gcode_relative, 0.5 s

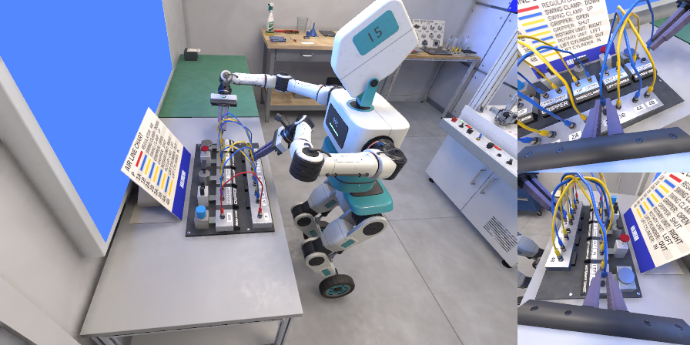R 594 -282 118, 10 70 -71, 99 -15 0, 13. L 452 -42 119, 68 -19 -71, -27 -96 0, 11. Base. Camera 587 862 816, -13 -75 -65, -99 12 6

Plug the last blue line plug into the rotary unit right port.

T1 G91 G1 X2.4 Y-0.1 Z-28.1 A0.0 B0.0 C0.0 S8.4
T2 G91 G1 X-0.1 Y1.2 Z-28.3 A0.0 B0.0 C0.0 S0.0
